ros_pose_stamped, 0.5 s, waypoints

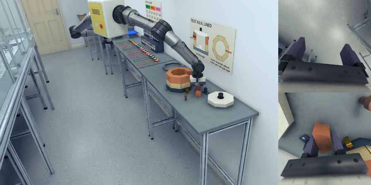R 236 -741 892, 0 0 -100, -80 61 0, 37. L 170 522 952, 0 0 -100, 50 -87 0, 94. Base. Camera -732 -1691 1636, 42 77 -48, 84 -53 -12
right_pose: {position: {x: 0.2360, y: -0.7410, z: 0.8916}, orientation: {x: -0.444, y: 0.896, z: 0.001, w: 0.001}}
right_gripper: {position: 0.0375}
left_pose: {position: {x: 0.1697, y: 0.5222, z: 0.9517}, orientation: {x: -0.966, y: -0.260, z: 0.001, w: 0.000}}
left_gripper: {position: 0.0940}
base: {forward: 0.0000, left: 0.0000, turn_left: 0.000}

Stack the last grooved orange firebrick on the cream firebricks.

right_pose: {position: {x: 0.2360, y: -0.7408, z: 0.9115}, orientation: {x: -0.444, y: 0.896, z: 0.001, w: 0.000}}
right_gripper: {position: 0.0225}
base: {forward: 0.0001, left: -0.0001, turn_left: 0.000}
